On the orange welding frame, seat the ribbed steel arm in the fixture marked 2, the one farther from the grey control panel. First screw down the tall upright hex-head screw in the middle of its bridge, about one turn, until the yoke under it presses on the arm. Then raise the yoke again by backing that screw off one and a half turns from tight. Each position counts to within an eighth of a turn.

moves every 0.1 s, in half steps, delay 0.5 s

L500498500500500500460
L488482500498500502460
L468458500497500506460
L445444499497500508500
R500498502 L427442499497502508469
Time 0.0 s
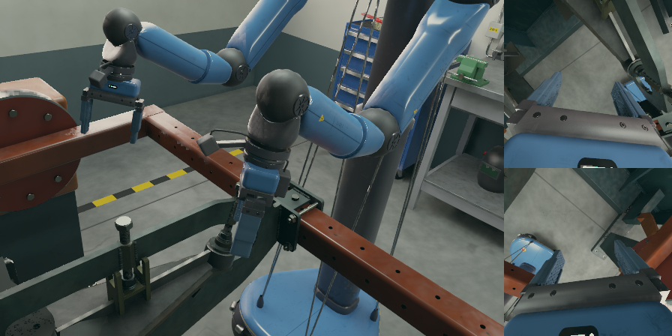C531 R433617462485598484401485499094e496591521 L507615383482597484503517599094e570592442

L413448499495502509500
L407460500495500509500
R500500500 L403474500495500509500
L401486498495500509500
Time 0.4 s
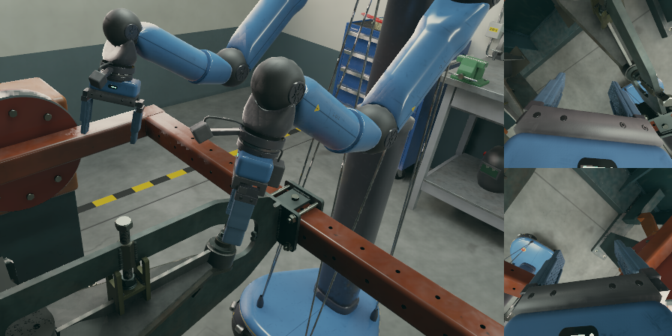C531 R433617462485598484401485499094e496591521 L500607383479596483502518598067e565587440

L413494499495500511500
L433498498495502511500
L462502499497502508500
L486500500
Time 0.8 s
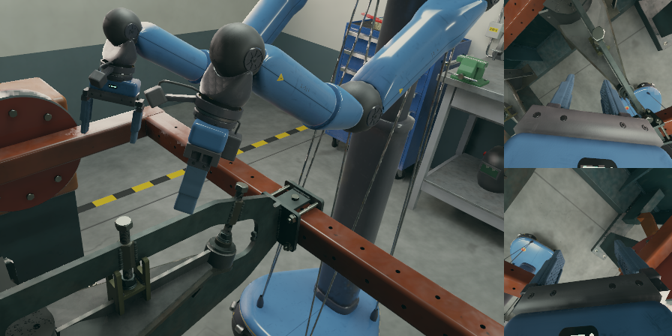C531 R433617462485598484401485499094e496591521 L479598383473594480502522598050e554574438

hold
L502500500
hold
hold
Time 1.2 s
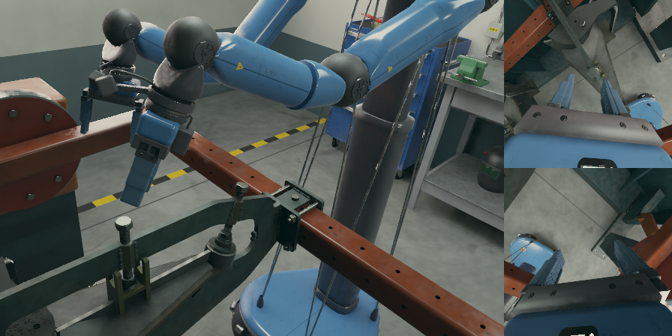C531 R433617462485598484401485499094e496591521 L465598382467592478501524597050e548566439

L496516502500500498496
L492532503501500496500
L488542501
L488544500504500498500
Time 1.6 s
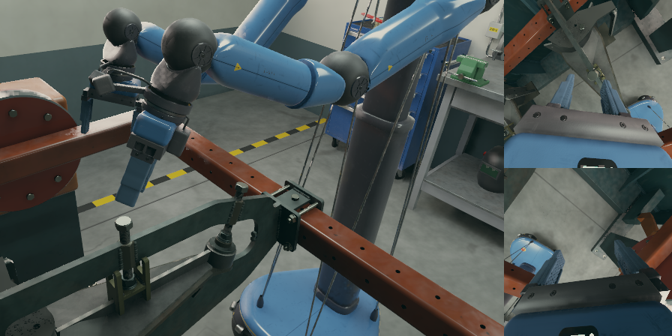C531 R433617462485598484401485499094e496591521 L464598382466591478501524597050e548565439

L490538497503502496500
L494524497
L498512498
L500504500500500500500
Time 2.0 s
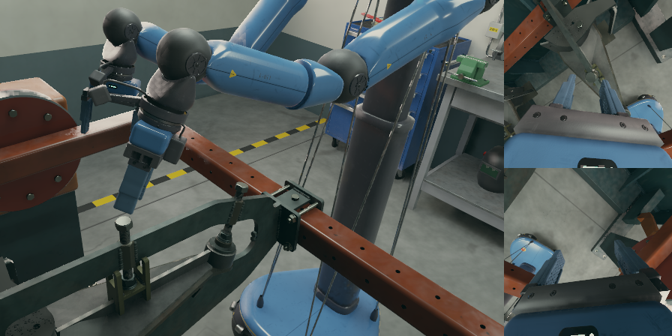C531 R433617462485598484401485499094e496591521 L462604383468592478502523597046e547563439

hold
hold
hold
hold
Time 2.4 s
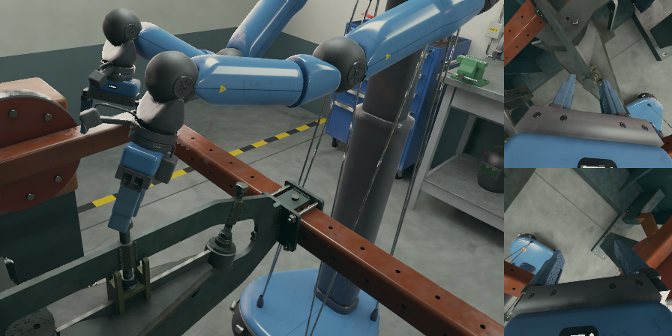C531 R433617462485598484401485499094e496591521 L460611382470593480503522598046e545558438

L500506500
L500516500500502500500
L500518498
L500516498498502500500
L500510500
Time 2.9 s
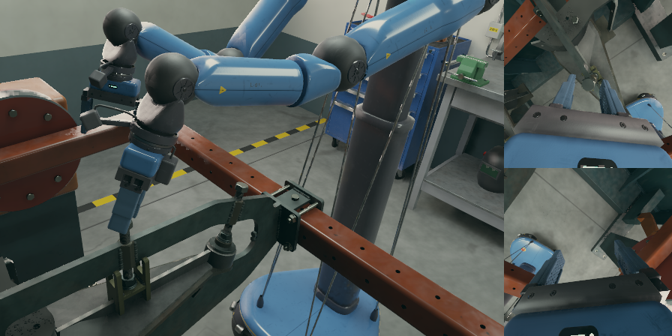C531 R433617462485598484401485499094e496591521 L460611382470593480503522598046e545558438

hold
hold
L500500500500500500460
L500500500500500500460
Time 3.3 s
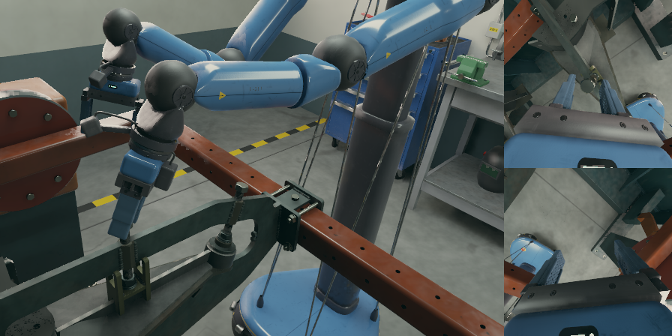C531 R433617462485598484401485499094e496591521 L460614382470593480504522597046e545557437

L502498500500500500460
hold
hold
L500500502500500500468
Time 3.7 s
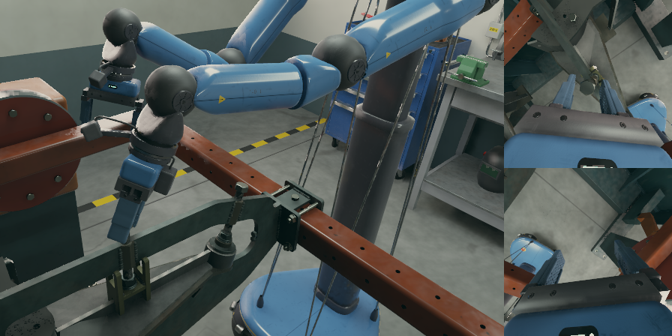C531 R433617462485598484401485499094e496591521 L460615382470593480504523597046e545557438

L500500502
hold
L500500502498508498500
L500500502487542492500
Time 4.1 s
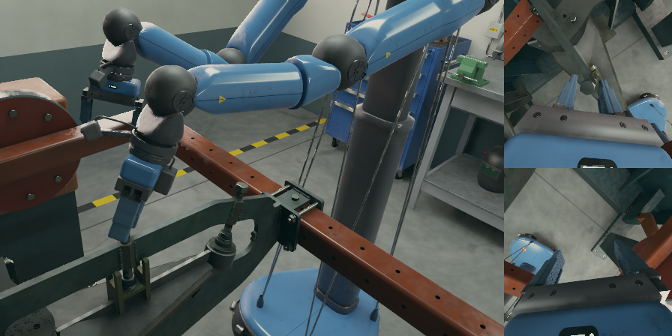C531 R433617462485598484401485499094e496591521 L460615381470593480504523597027e545557437

L500500502474578483500
L500500502465594480500
L500498502463598480500
L500498502465598480500
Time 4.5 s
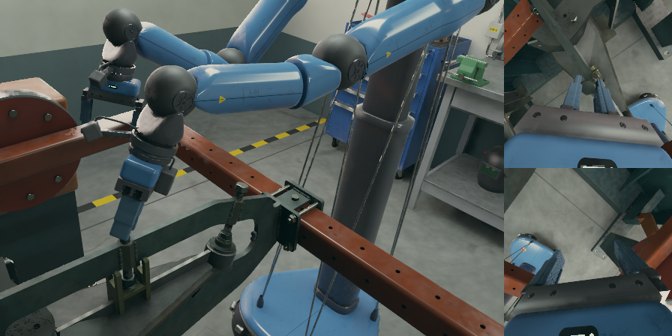C531 R433617462485598484401485499094e496591521 L460615381470593480505523597026e545557437

L500500502465598480500
L500500502463598480500
L502500502465596480500
L502500502467598478500
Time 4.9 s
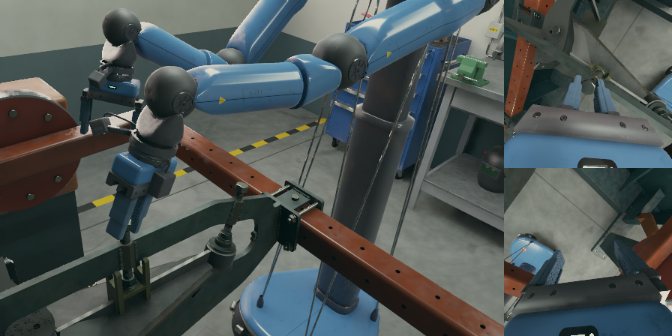C531 R433617462485598484401485499094e496591521 L460615381469593481551533579027e545557437

L502500502467598476500
L502500502465596478500
L502500502467596480500
L502500502467596478500
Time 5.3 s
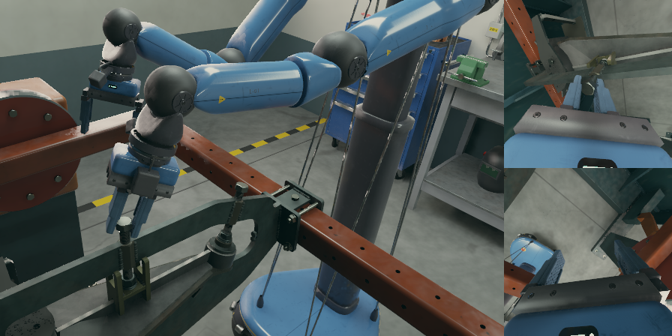C531 R433617462485598484401485499094e496591521 L460615381469593481593534514027e545557437

L502498502467596478500
L502498502469596478500
L502496502465596478500
L502496502463596478500
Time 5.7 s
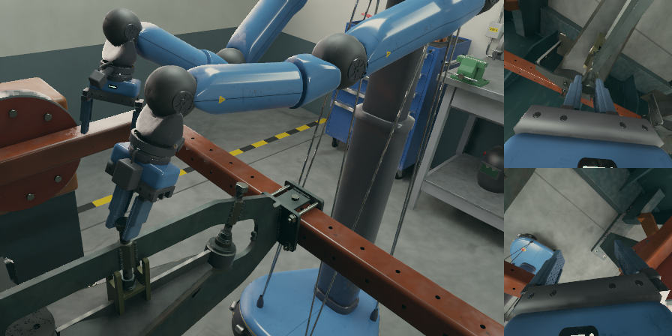C531 R433617462485598484401485499094e496591521 L460615381469593480573510433025e545558437

L502496502463596478500
L502496502465596478500
L500496502465596480500
L502496502465598480500
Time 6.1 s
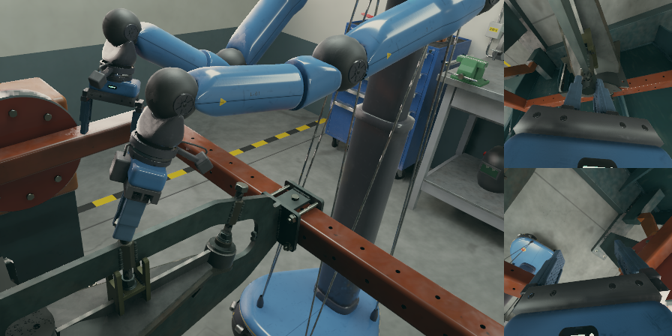C531 R433617462485598484401485499094e496591521 L460615381469593482508484402025e545557437

L502496502466592482514
L502498502477556491500
hold
hold
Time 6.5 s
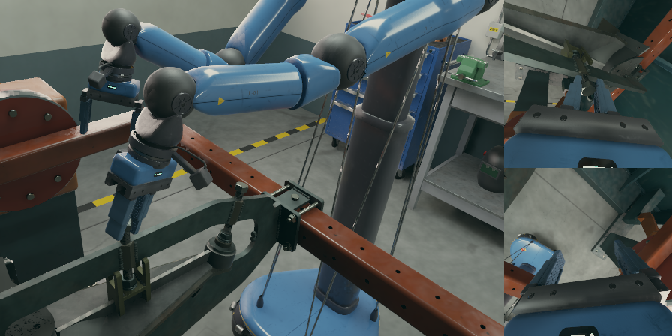C531 R433617462485598484401485499094e496591521 L460615381470594482439466429027e544555437

hold
hold
hold
L498500498
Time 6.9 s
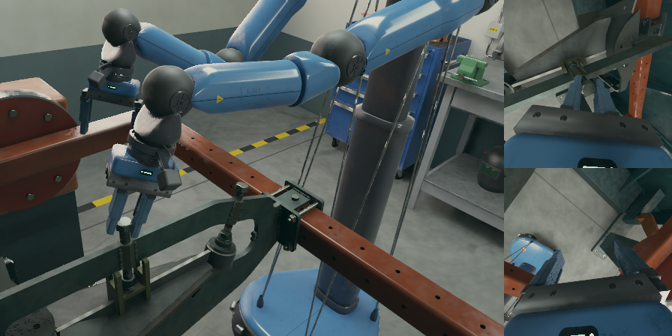C531 R433617462486598484401485499094e496591521 L460615382470594481409466476030e544556437

hold
hold
hold
hold
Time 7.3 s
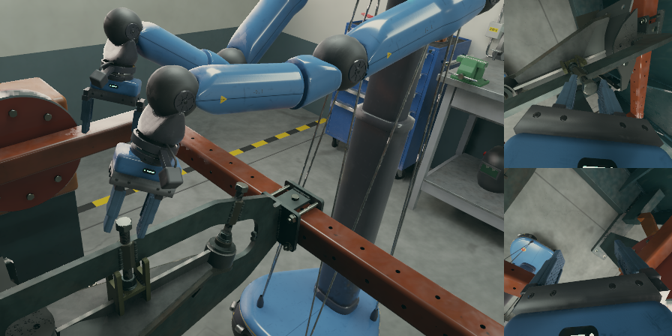C531 R433617462485598484401485499094e496591521 L460615382469593480409465477041e545558438

L500498500
L500498500502492502500
L500498500507480505500
L500500502515456508500
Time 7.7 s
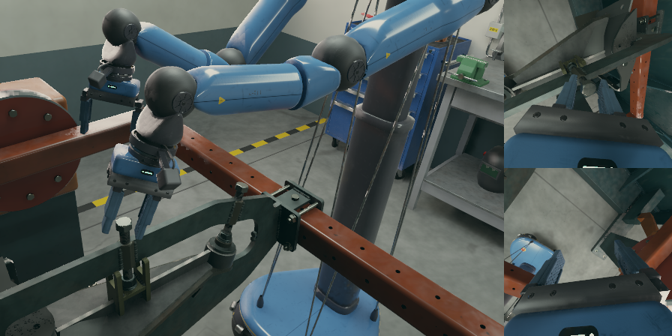C531 R433617462485598484401485499094e496591521 L460615382469593480409465477041e545558438

L500498500524428515500
L500498502529412521500
L502500502531408520500
L500500500531406520500
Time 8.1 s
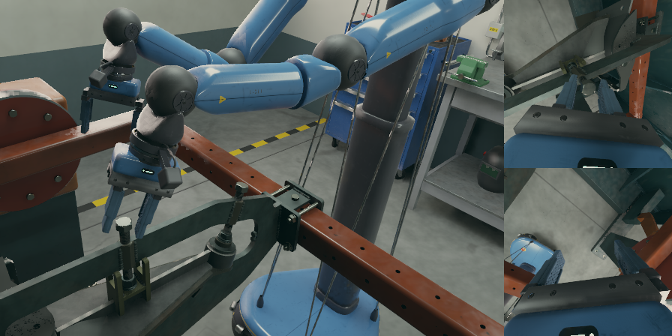C531 R433617462485598484401485499094e496591521 L460615382469593480410465474041e545558438

L500498500531406520500
L500500502531406520500
L500498500531406520500
L500498500531406520500
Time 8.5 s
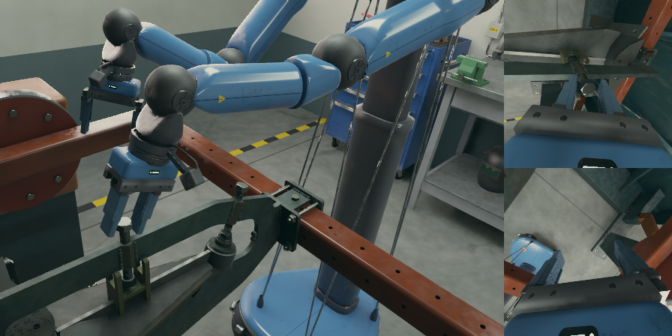C531 R433617462485598484401485499094e496591521 L460615382469593480446465423041e545558438

L502498500531406520500
L502500502524428515500
L502500500511468507500
L500500500502492502500
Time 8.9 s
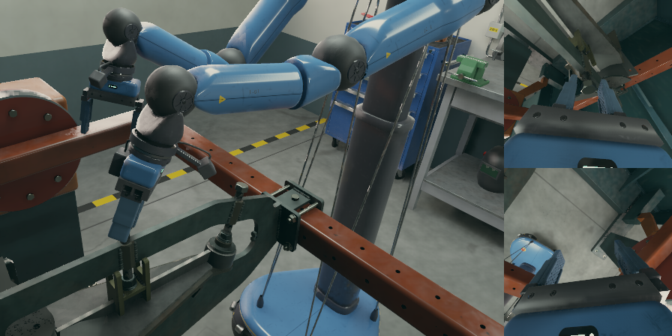C531 R433617462485598484401485499094e496591521 L460615382469593480517484403041e545557438

hold
L500498502500502500460
hold
L502500500500500500500
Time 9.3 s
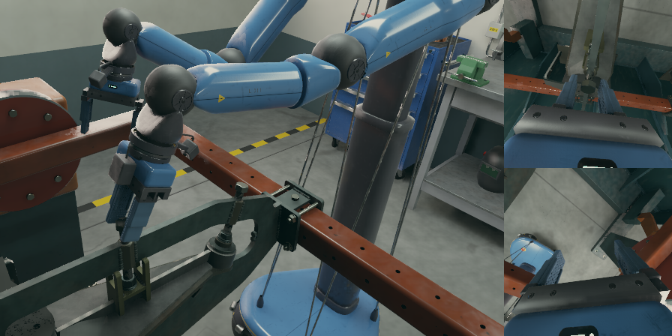C531 R433617462485598484401485499094e496591521 L460615382470593480567506426041e544557438

hold
hold
hold
hold
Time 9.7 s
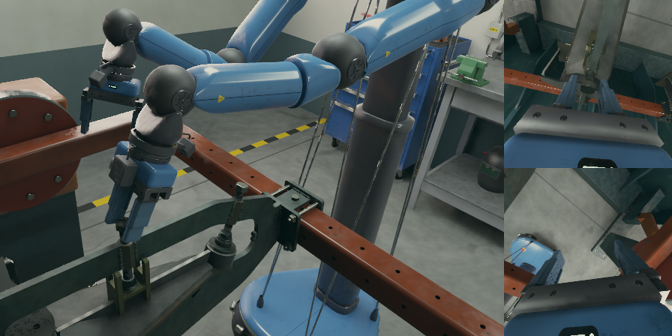C531 R433617462485598484401485499094e496591521 L460615382470593480569507428041e544557438

hold
L500498500494522497500
L500498500480562488500
L500498500471588481500
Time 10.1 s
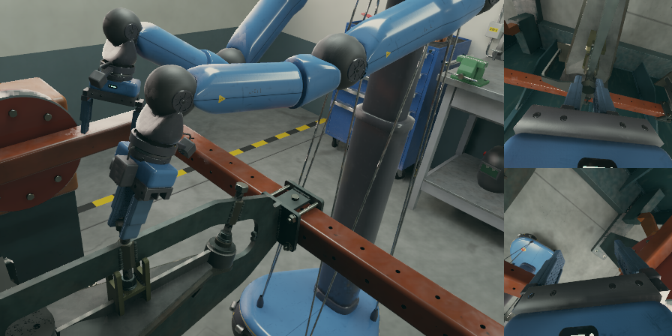C531 R433617462485598484401485499094e496591521 L460615382470593480570507429025e545557438

L500498500467596478500
L500498500463598476500
L500498500461598479500
L500498500461598479500
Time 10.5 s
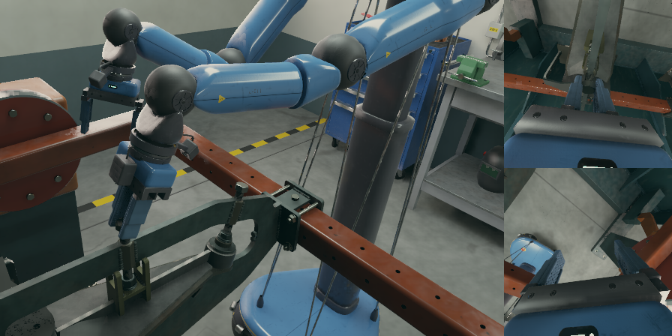C531 R433617462485598484401485499094e496591521 L460615382469593480553499415024e545557437

L500498500463598478500
L500498502465598480500
L500498502465598480500
L500498502474576483500
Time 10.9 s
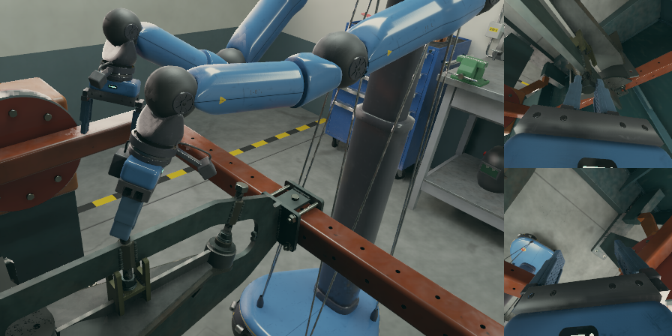C531 R433617462485598484401485499094e496591521 L460615382469593482490478403026e545556437

L500498502487536492500
hold
hold
L500498502487532494500
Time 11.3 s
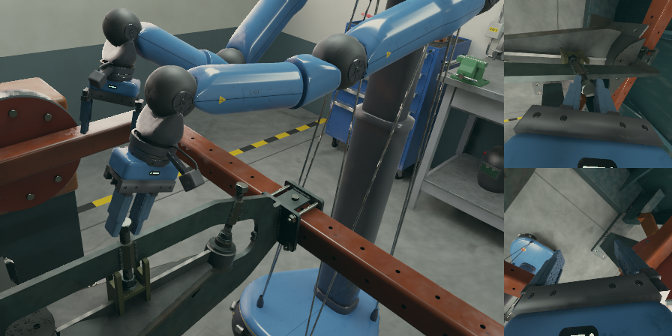C531 R433617462485598484401485499094e496591521 L460615382469593481419463454027e545557437

L500498502478560487500
L500498502485546490500
hold
hold
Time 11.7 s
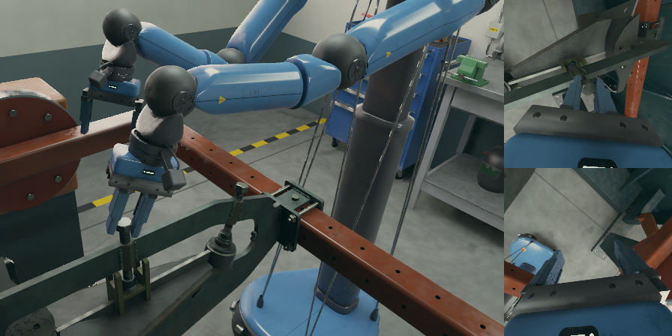C531 R433617462485598484401485499094e496591521 L460615381469593481412464469027e545557437

L500498500496504500500
hold
hold
L500498500511464509500
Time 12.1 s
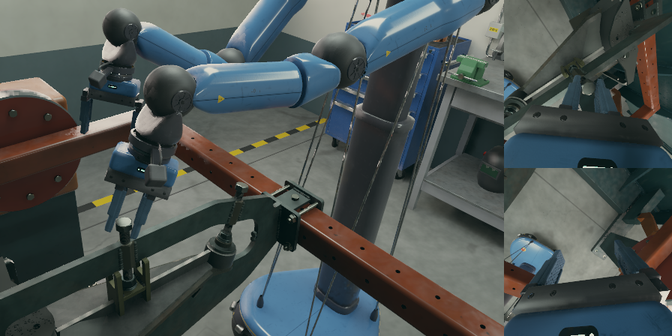C531 R433617462485598484401485499094e496591521 L460615382470593481405469497029e544556437

L500498500524424517500
L500498502531406522500
L500498502533404522500
L500498502533404522500
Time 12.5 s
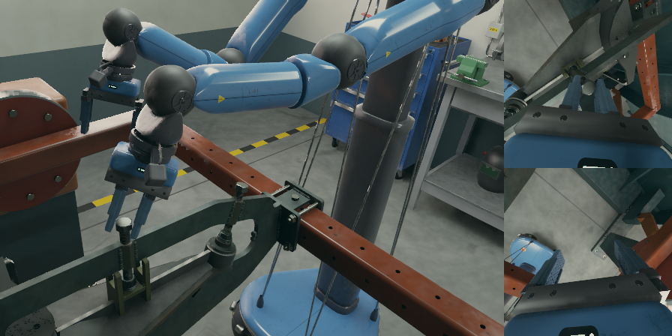C531 R433617462485598484401485499094e496591521 L460615382470593480405469497028e544557438

L500498502531404522500
L500498502533404522500
L500498502533404522500
L500498502533404522500
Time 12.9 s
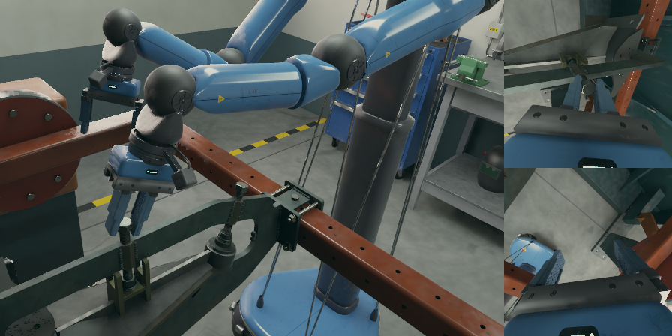C531 R433617462485598484401485499094e496591521 L460615382470593480433464435026e544557438

L500500502533404522500
L502500502533404522500
L502500502533404522500
L500500502531404520500
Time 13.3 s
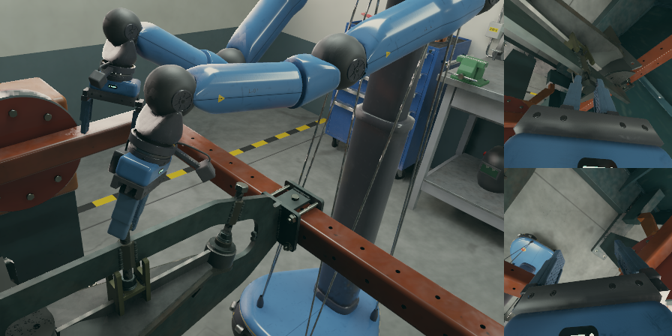C531 R433617462485598484401485499094e496591521 L460615382470593479501478402026e544557438

L500500502533404524500
L500498502536404528500
L500498502536402528500
L500498502533402526500
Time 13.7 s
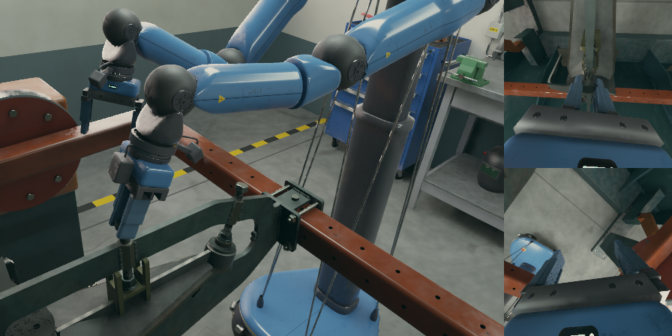C531 R433617462485598484401485499094e496591521 L460615382470593479569505428024e544557438

L500498500531404524500
L500498500531404524500
L500498500531402524500
L502500502533404522500
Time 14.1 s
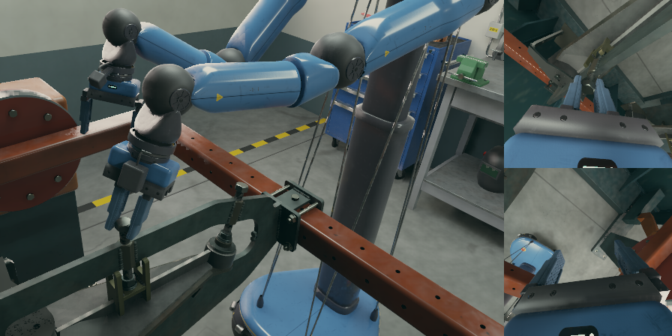C531 R433617462485598484401485499094e496591521 L460615382471593479596529496027e544557438

L500500502533404522500
L502500502533404522500
L502500502531410520515
L502500502520444514514
